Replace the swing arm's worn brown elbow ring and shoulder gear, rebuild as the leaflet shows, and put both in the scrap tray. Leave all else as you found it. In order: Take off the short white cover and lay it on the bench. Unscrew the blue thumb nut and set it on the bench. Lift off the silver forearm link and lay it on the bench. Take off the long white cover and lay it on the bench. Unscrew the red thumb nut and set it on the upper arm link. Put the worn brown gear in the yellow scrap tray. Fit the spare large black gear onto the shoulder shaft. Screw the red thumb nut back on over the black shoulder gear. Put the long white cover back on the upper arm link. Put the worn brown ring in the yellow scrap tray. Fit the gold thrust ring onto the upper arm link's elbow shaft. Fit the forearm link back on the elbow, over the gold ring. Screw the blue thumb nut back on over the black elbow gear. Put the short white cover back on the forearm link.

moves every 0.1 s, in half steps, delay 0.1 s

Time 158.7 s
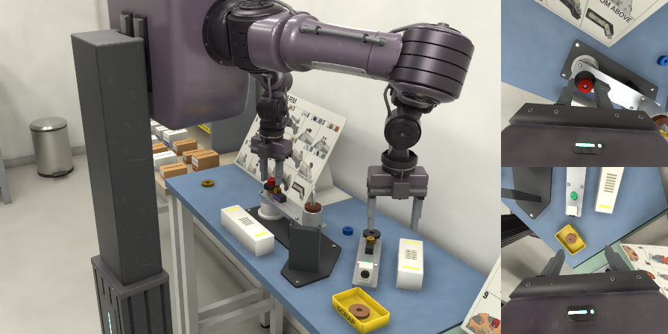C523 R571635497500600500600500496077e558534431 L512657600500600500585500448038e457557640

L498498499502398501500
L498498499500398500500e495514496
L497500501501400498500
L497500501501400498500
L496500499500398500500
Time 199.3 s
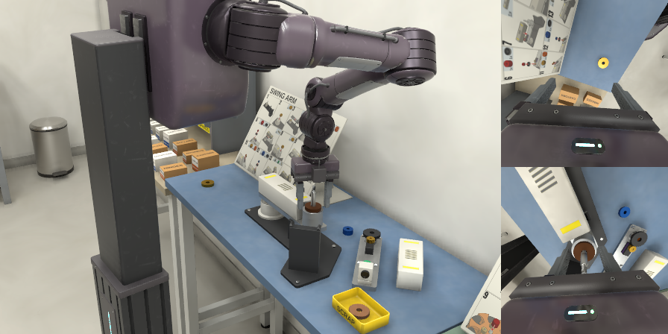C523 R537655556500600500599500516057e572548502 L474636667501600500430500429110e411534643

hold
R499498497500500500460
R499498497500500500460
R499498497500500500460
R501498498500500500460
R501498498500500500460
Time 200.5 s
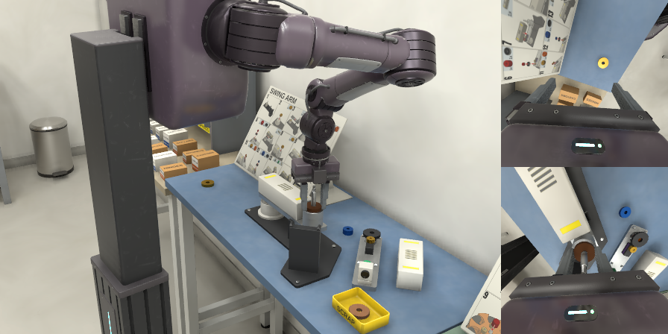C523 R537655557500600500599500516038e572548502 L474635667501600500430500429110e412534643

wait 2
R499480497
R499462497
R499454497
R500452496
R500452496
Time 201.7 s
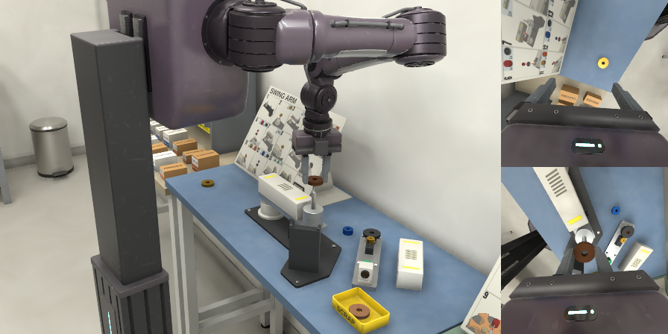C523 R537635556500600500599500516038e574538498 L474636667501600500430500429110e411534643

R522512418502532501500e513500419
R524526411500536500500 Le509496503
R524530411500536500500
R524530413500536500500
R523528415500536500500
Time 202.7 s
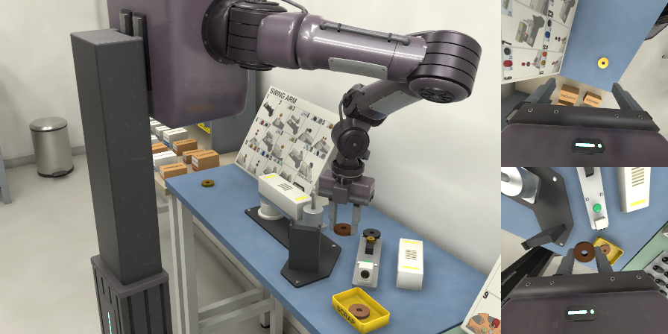C523 R550648509500600500586500449038e567540444 L474635667501600500430500429110e412533643

R522544417501534498500
R520556424500532500500e463512450
R514570444500524500500
R510574467500514500500
R504554484
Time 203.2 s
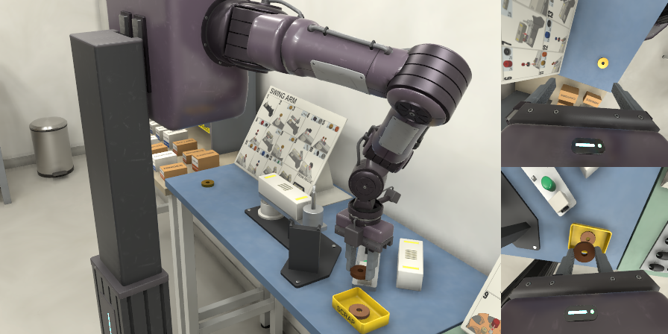C523 R555662490500600500569500428038e559543433 L474635667501600500430500429110e412534643

R500530496
R499512497
hold
hold
hold
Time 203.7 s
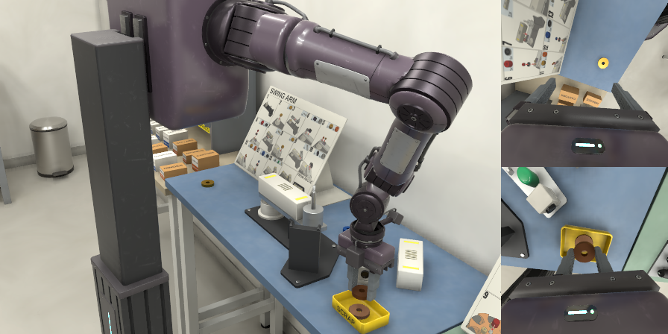C523 R556670489500600500567500426038e561546436 L474635667501600500430500429110e412534643

hold
hold
hold
R499498502500502500500
hold
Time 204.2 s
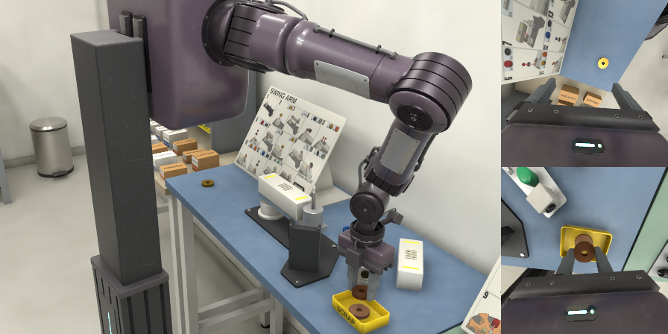C523 R556670489500600500567500426038e561546436 L474635667501600500430500429110e412534643

hold
hold
R498516499
R497534501
R496538500e506528519
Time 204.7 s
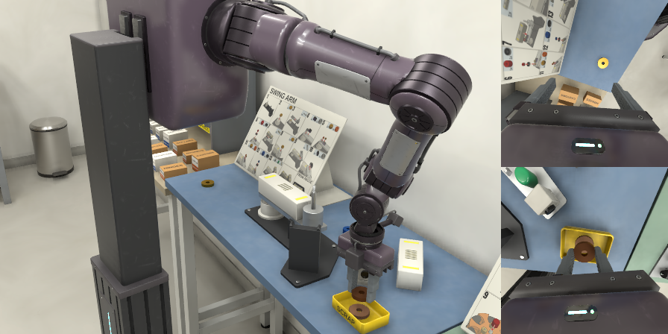C523 R556673489500600500567500426038e562547437 L474635667501600500430500429110e412534643

R498534499
R499526497
R501518498501500498515
R498510499
hold
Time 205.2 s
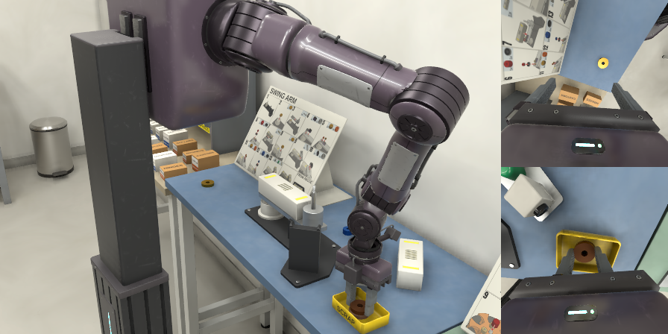C523 R556681489500600500567500426038e563552441 L474635667501600500430500429110e412534643

R499500497
hold
hold
hold
hold
R498476499 L493516491500500500460
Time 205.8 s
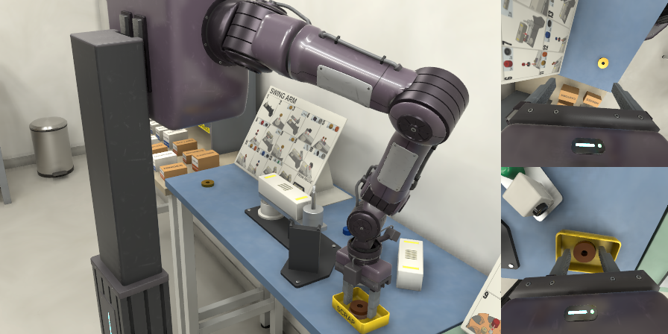C523 R556681489500600500567500426053e563552441 L474635667501600500430500429110e412534643

R500450500500500500525 L487538483500500500460
R508428503 L479562475500500500460
R517414506 L475578469e509512503
R527410512 L470586465500502500500e510520502
R534412517 L472586466
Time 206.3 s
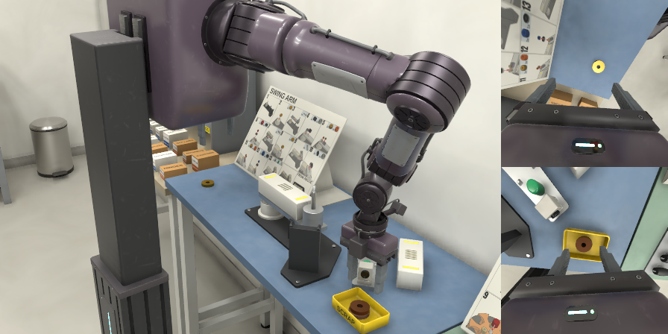C523 R559663491501600500567500426065e560545434 L470651661500600500430500429110e413536643

R538412518 L472584466
R537414516 L475578469503502499460
R533422514 L480560473501502498472
R527434512 L485538482
R518454509 L491518490
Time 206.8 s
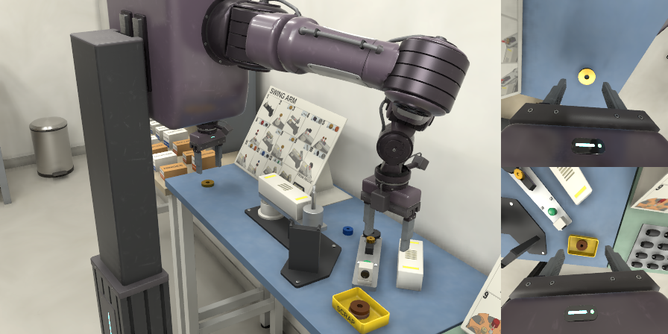C523 R569639496501600500567500426078e557538430 L463673653500600500429500430070e417544644

R509474503 L495508496
R504488501
hold
hold
hold
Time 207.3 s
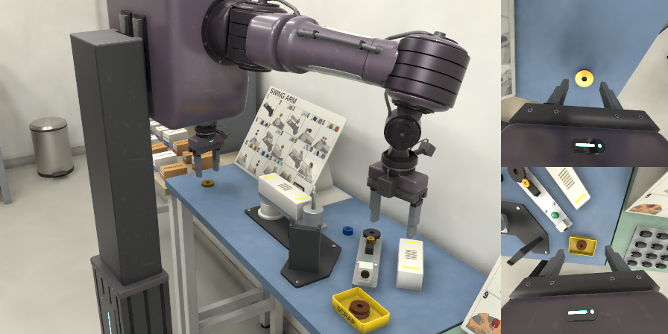C523 R571635497500600500567500426078e557537430 L463674653500600500429500430060e417545644

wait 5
L498498499
hold
hold
L498524499
L497548501502500501500
L496546499
L498532499
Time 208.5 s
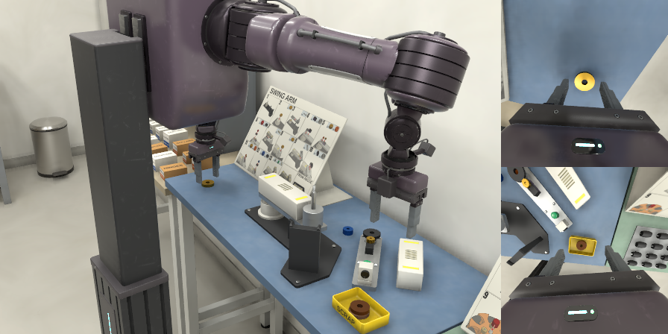C523 R571635497500600500567500426078e557537430 L462681653500600500429500430060e421548644

L499518497
L499504497
hold
L498498499500500500460
L498498499500500500460
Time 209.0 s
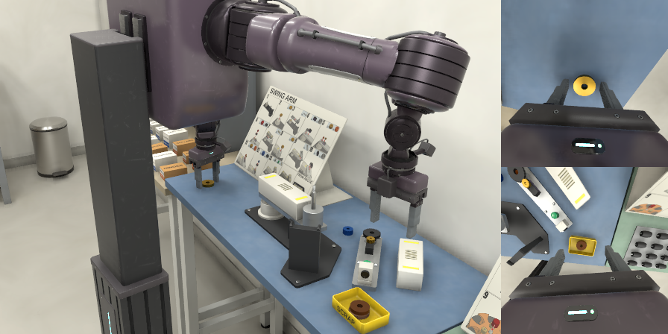C523 R571635497500600500567500426078e557537430 L462684653500600500429500430060e423550644

L500498500500500500460
L499498497500500500460
L499498497500500500460
L498500499500500500490
L498500499500500500490
L498500499500500500490
hold
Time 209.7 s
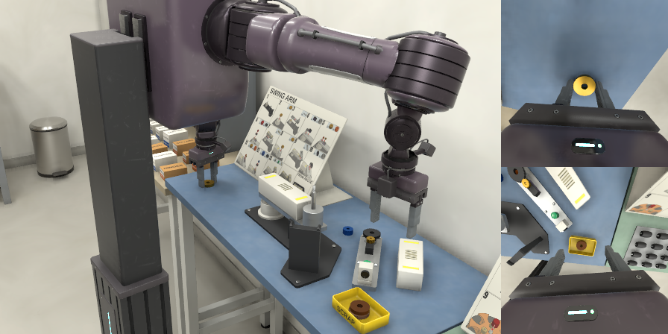C523 R571635497500600500567500426078e557537430 L462684653500600500429500430041e423550644

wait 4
L505490481
L512482457
L521472433501498498500
L525462415e499484504
L528458408500498500500e505488504
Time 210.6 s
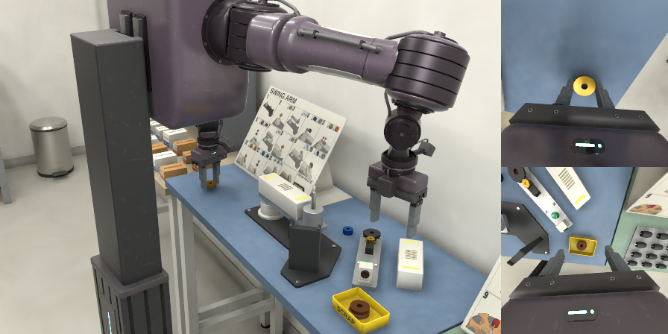C523 R571635497500600500567500426078e557537430 L466679642501600500429501429041e422549644

R499500497 L530460407
L528460406499498502500
L528460406
L528460406500498500500
L530460407
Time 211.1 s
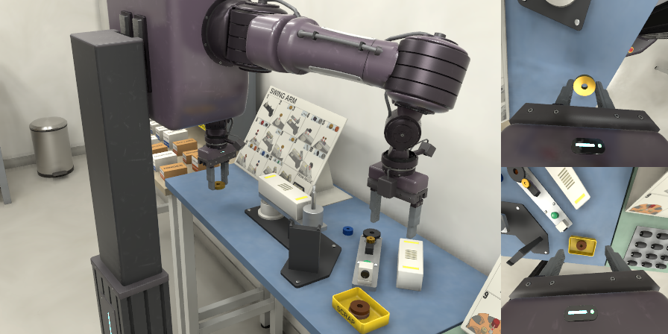C523 R571635497500600500567500426078e557538430 L474668616500600500430500428041e425548645

L536460409500498500500
L541460413e581512500
L548458417500498500500
L558458423
L564458430500498500500
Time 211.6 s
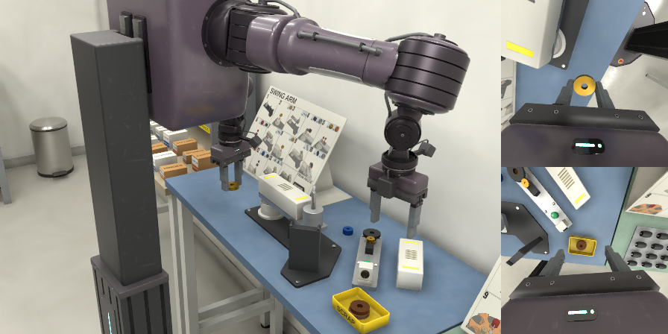C523 R571636496500600500567500426078e557538430 L488656590500600500432501427041e449552644

L569458436
L575460442500498500500
L578460446e600478460
L579460448500498500500e600460456
L581460449500498500500e593452449
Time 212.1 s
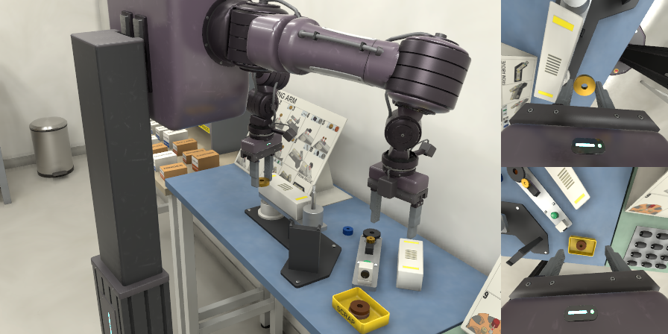C523 R571635496500600500567500426078e557537430 L507646575500600501433500426041e471551636

L581458449498498499500e585444442
L578458450e573448440
L577460452501498498500e560466441
L575464453e552480440
L554484464500498500500
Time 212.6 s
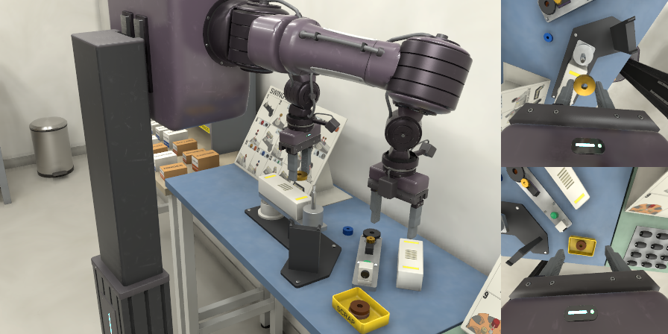C523 R571636496500600500567500426078e557538430 L530635561500600500434500425041e493538620

L532506478
L514510490
L501502498499500497500
hold
hold
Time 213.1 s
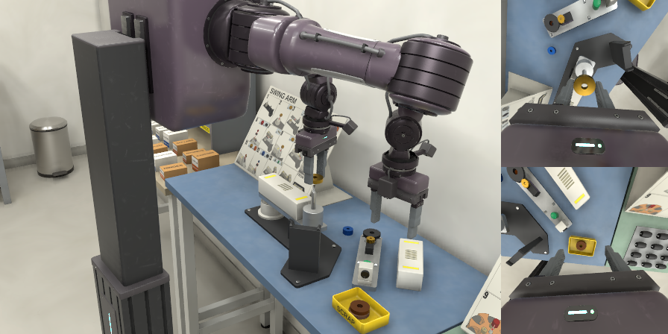C523 R571636496500600500567500426078e557538430 L537635556500600500435500424041e499538613

hold
hold
L497508501
L497518503
L497518503500500500500
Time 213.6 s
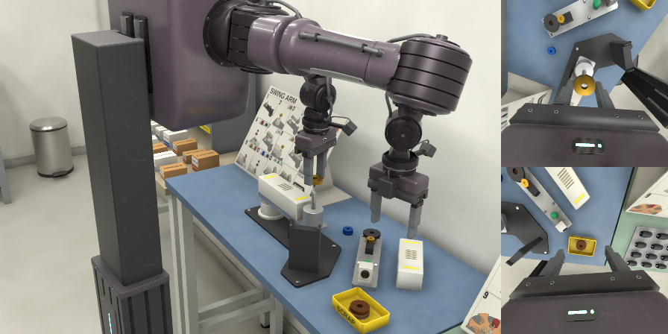C523 R571636496500600500567500426078e557538430 L537637556500600500435500424041e499539613

L497514503
L496514500
L496512499
hold
hold
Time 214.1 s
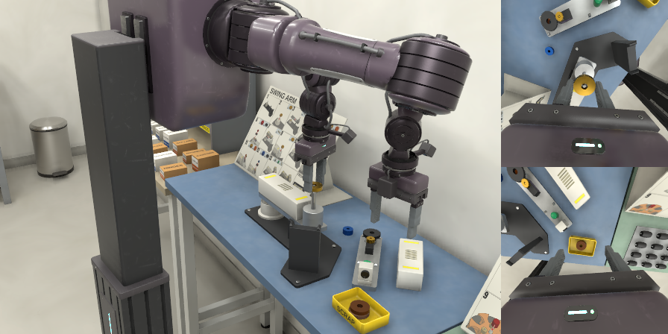C523 R571636496500600500567500426078e557538430 L537641556500600500435500424041e499541612

hold
hold
hold
L495498502
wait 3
L497510501
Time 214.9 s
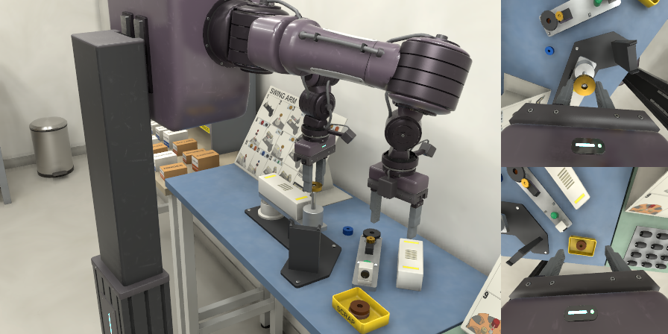C523 R571636496500600500567500426078e557538430 L537641557500600500435500424041e499541612

L497520501
L496526500
L496528500500500500500
L495538502
L495544502
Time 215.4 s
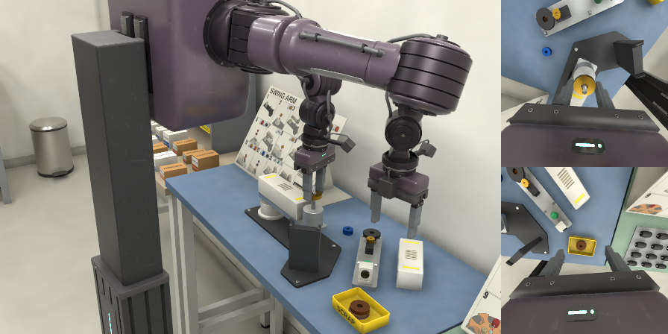C523 R571636496500600500567500426078e557538430 L537648557500600500435500424041e499545611

L495538502
L497526503500500500515
L497514503
hold
hold
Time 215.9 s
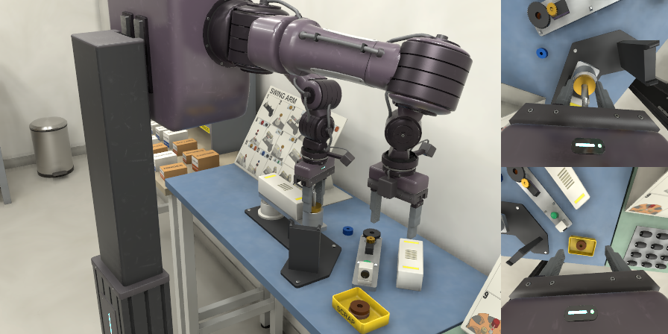C523 R571635496500600500567500426078e557538430 L537655557500600500435500424045e499549609

hold
hold
hold
hold
hold
L496472499
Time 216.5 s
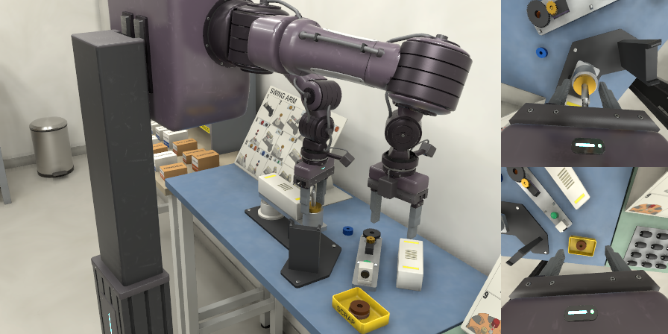C523 R571636496500600500567500426078e557538430 L537656557500600500435500424056e499550609

R497500503500498500500 L497444501
R496508516500494500500 L497424501
R496518533500488500500e530502535 L494416504500500500540
R497530554500480500500 L485424522500500500540
R496540569500472500500 L473440545500500500540e477444540
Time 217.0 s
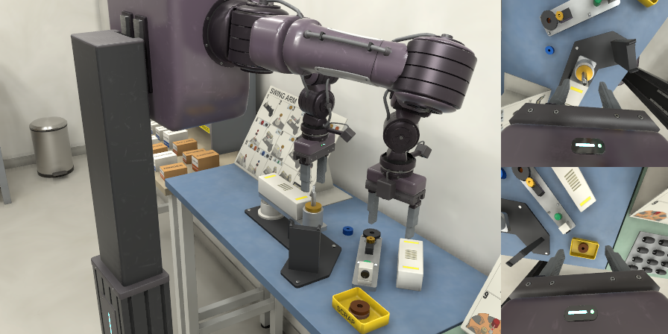C523 R571640503500600500574500432078e563539438 L536636559501600500435500424056e497539615

R493548576500470500500 L458468572499500502540e459450553
R494548581501470498500 L448490589499500502540e442468564
R494548581501468498500 L442500594500500500540
R494546579500468500500 L443502592500500500533
R496544573500470500500 L443504592e416506559
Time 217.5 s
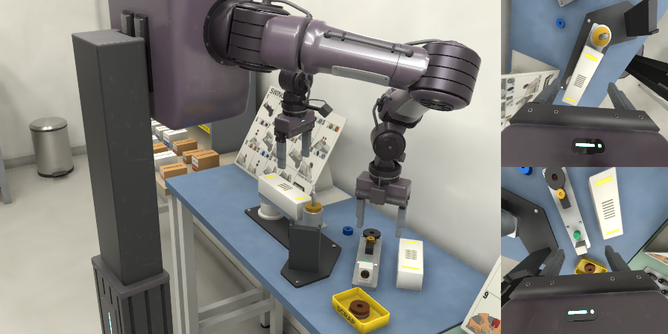C523 R570653523500600500589500455078e572545457 L524632580500600500435500424096e484530629

R497540565501474498500 L444502592e410502554
R495528547503482499500 L442502594
R496516528502488501500 L444502594
R497508514500494500500 L443502592
R497502508501498498500 L445502591
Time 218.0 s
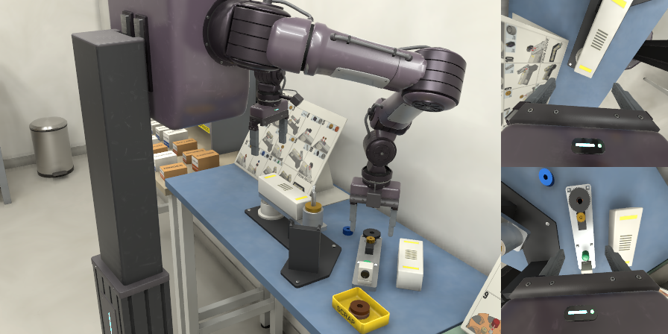C523 R570661537500600500596500473078e574551474 L509633606500600499435500424110e458529643

L446502593
L444502592
L446502593
L444502592
L447500591
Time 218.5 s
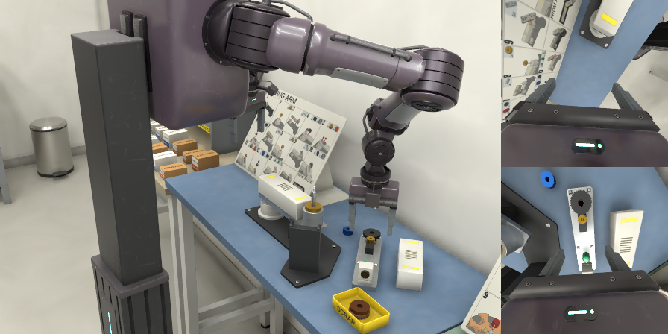C523 R570662538500600500596500473078e574551475 L492634635500600500435500424110e428530646

L447502591e439516492
L444502592e448518491
L446502589e465506491
R501500498 L454500579
L464500563
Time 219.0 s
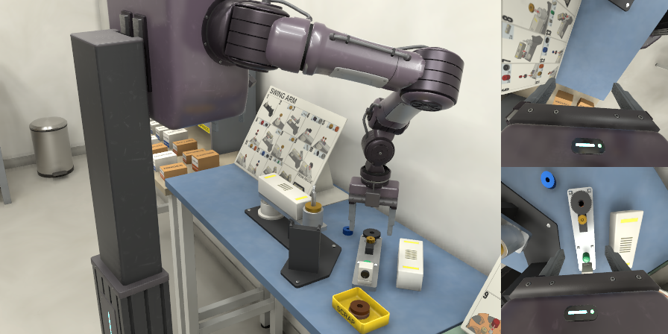C523 R570661538500600500596500473078e574551475 L479635659500600500435500424110e415532644

L477498538
L487498517
L493498508
L493498506
hold
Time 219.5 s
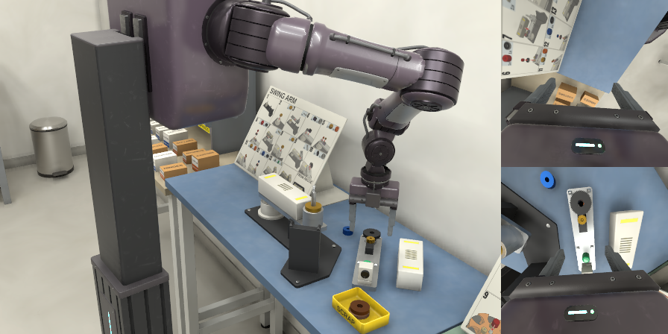C523 R570662538500600500596500473078e574551475 L474635668500600500435500424110e412533643

hold
hold
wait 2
R500498496 L500498494
L503498492
hold
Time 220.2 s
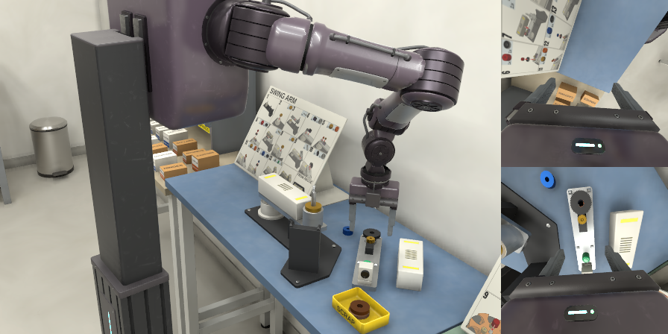C523 R570661538500600500596500473078e574551475 L474635668500600500435500424110e412533643

hold
R499502497
R499518497
R499540497
R499558497500498500500
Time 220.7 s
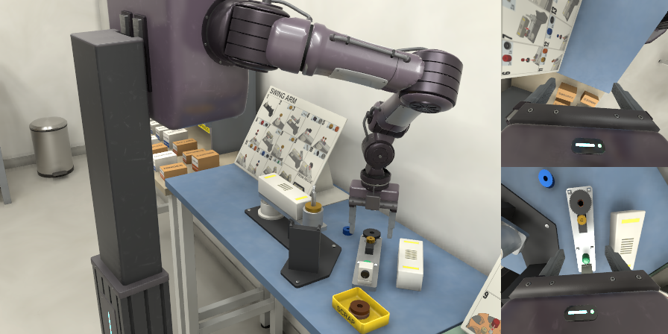C523 R570665538500600500596500473078e574552476 L474635667500600500435500424110e413533643

R501568498
R498564499
R499554497
R499538497
R499526497
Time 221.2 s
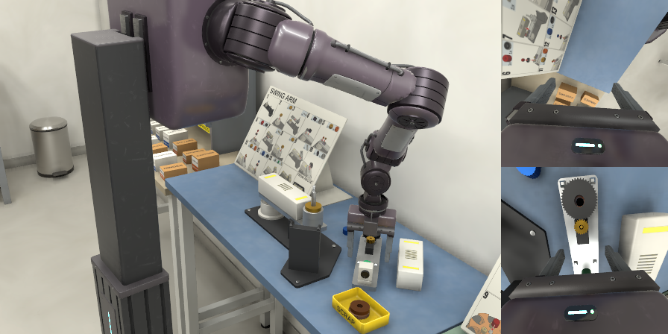C523 R570681538500600500596500474078e571561482 L475635668500600500435500424110e413533643

hold
R499502497
hold
R499500497500500500460
R499500497500500500460
R499498497502500501460
hold
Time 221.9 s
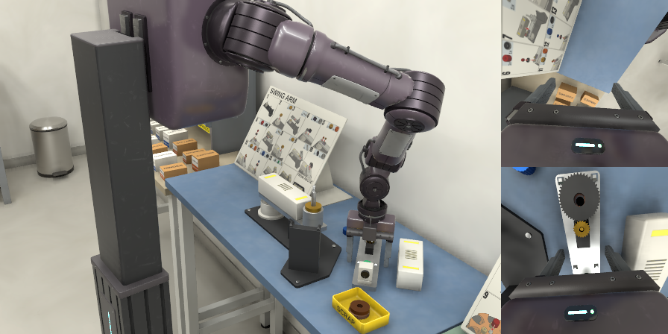C523 R570684538500600500597500474078e570563483 L474635667500600500435500424110e413533643

R501498496500500500500
R499500497500500500460
R499500497500500500460
R499500497500500500490 L499498497
R499500497500500500490
R499500497500500500490
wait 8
R499478497
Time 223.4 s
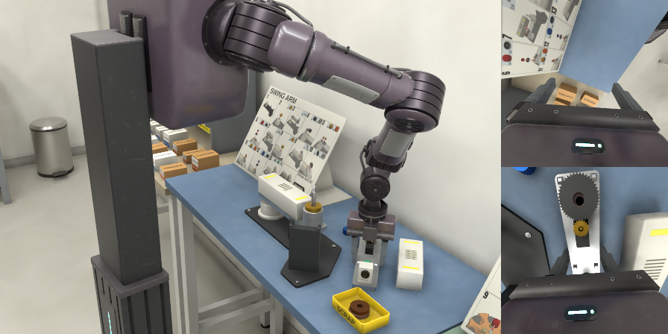C523 R570684538500600500597500474055e570563482 L474635667500600500435500424110e413533643

R499452497
R502424501e516456485
R501404498
R499398497
R498398499
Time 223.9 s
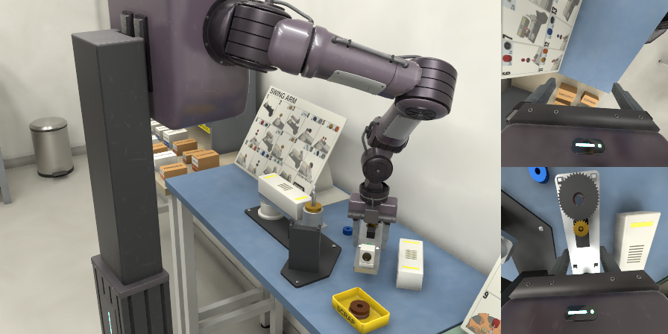C523 R570666538500600500597500474055e574552476 L474635668500600500435500424110e412533643

R492400499
R480402497
R459412496
R437424496
R421444494
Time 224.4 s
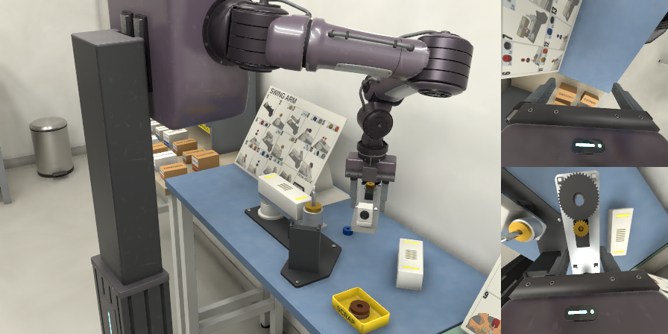C523 R565643538500600500596500474055e575543471 L475635667500600500435500424110e412533643

R410462495e504482523
R404476494e506474543
R405484492500502500500e506470553
R415494492e504482553
R430502493
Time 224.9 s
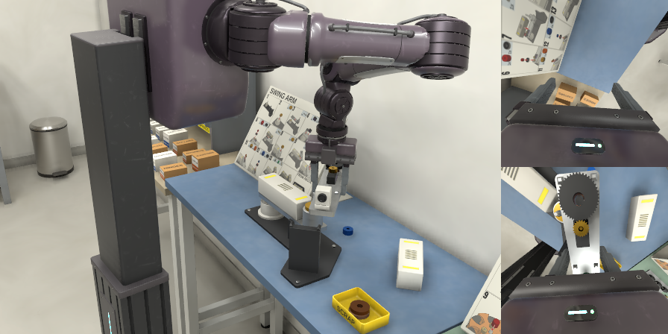C523 R541634536501600500596499473055e576538478 L474635667500600500435500424110e413533643

R460508494
R485510494
R499506497
hold
hold
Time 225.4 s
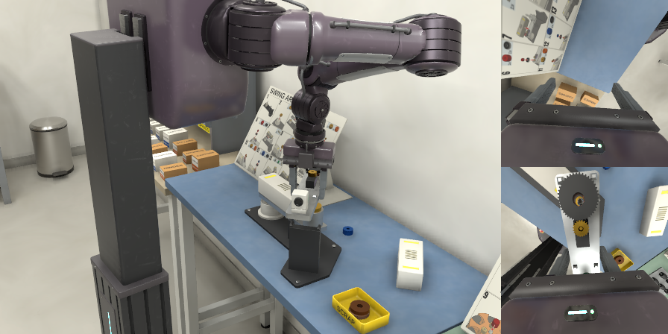C523 R531636536500600500596500473055e576539485 L474635667500600500435500424110e413533643

hold
R497506497
R499516497
R499520497
R501520498
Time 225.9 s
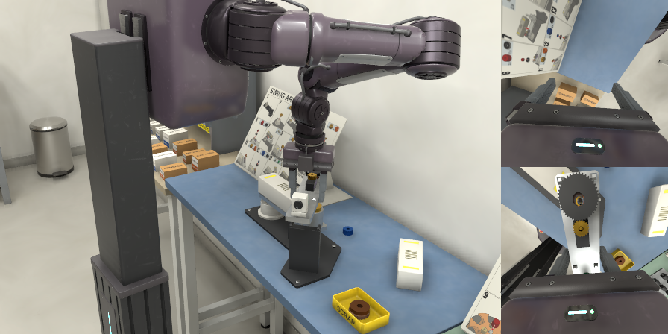C523 R531639536500600500596500473055e576541486 L474635668500600500435500424110e413533643

R499520497
R499520497
R499522497
R499522497
R499522497
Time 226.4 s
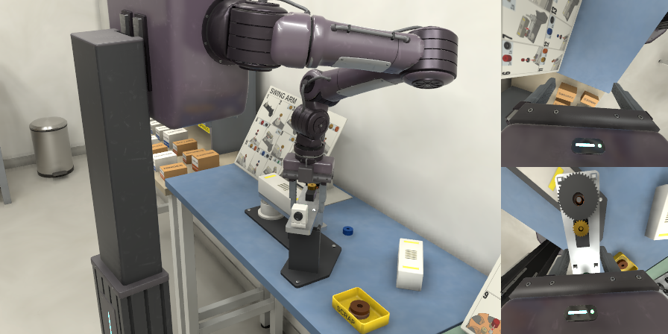C523 R531646536500600500596500473055e575546486 L474635668500600500435500424110e413533643

R500524496
R500522496
R499516497
R497508497
hold
